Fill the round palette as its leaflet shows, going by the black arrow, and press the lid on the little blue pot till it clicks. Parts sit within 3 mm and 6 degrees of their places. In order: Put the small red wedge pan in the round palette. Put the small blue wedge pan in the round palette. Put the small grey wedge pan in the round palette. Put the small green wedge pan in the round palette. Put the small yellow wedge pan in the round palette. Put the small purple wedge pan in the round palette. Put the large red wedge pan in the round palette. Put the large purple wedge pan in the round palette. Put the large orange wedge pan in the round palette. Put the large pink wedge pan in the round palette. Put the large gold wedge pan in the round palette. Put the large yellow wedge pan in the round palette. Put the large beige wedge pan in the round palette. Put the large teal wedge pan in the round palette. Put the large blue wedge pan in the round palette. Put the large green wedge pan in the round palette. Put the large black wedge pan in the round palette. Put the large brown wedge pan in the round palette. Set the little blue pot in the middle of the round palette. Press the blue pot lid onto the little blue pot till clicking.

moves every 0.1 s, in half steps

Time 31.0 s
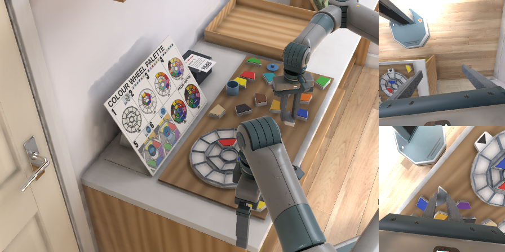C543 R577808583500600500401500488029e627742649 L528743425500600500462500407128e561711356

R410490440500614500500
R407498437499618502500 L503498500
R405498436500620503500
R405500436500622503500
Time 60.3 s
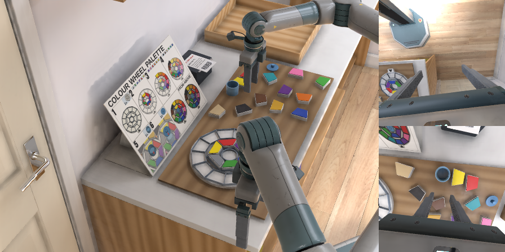C543 R550808632500600499548501588052e633742651 L528743425500600500462500407128e562711356

R535504655502474501500
R529512624502478501500
R520520588502484501500
R512524552503490500500
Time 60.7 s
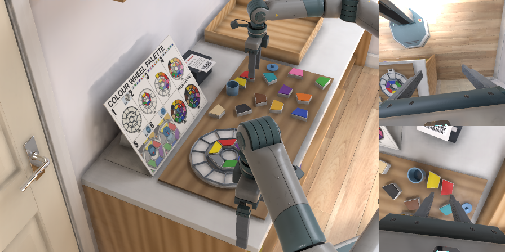C543 R554809651500600499537501593052e640740654 L528743425500600500462500407128e562711356

R507520526
R502514510
hold
hold
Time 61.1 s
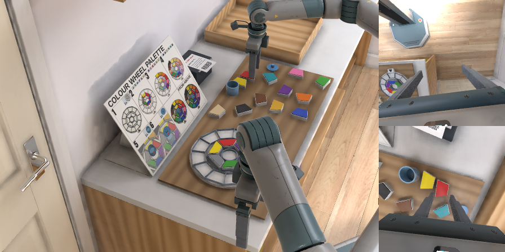C543 R555813656500600500534500594052e640741654 L528743425500600500462500407128e562711356

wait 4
R501498498
hold
hold
R501510496
R501520496
